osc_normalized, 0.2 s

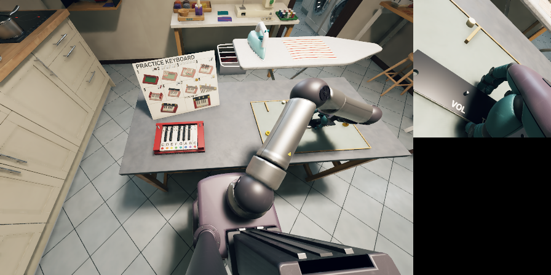R 425 -498 26, 1 0 -100, 100 7 1, 56, tips 15 11 124, 24 82 125, 6 83 125, -10 41 65, -21 39 59. Base. Head -4 60. Camera 8 146 666, 50 -4 -87, -8 -100 0

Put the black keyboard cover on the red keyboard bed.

[0.004, -0.002, -0.003, 0.007, 0.004, -0.001, -0.08, 0.001, 0.013, 0.000, 0.000, 0.011, 0.006, 0.006, 0.009, 0.000, 0.000, 0.000, 0.000, 0.000, 0.000, 0.000, 0.000, 0.000, 0.000, 0.000, 0.000]
